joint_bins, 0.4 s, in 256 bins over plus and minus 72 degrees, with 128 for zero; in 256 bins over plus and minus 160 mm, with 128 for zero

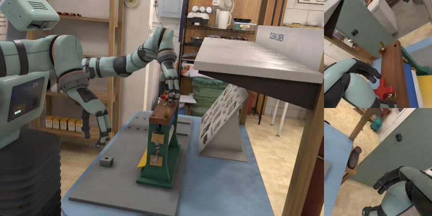R joints 122 94 -86 116 113 -105 111, 521 -332 237, 0 0 -100, 87 -50 0, 37, tips 13 15 104, 18 64 105, 4 64 105. L joints 105 33 -43 62 113 -100 25, 636 2 262, 1 0 -100, -55 83 -1, 51, tips 17 -9 104, 18 -71 105, 3 -73 104. Torso joints 156. Base. Camera 745 -881 504, -13 94 -30, 98 16 8

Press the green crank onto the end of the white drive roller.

128 128 128 128 128 128 128 116 128 128 128 128 128 128 128 128 128 128 128 128 128 128 128 128 161 128 125 128 127 132 129 129 131 129 128 128 128 128
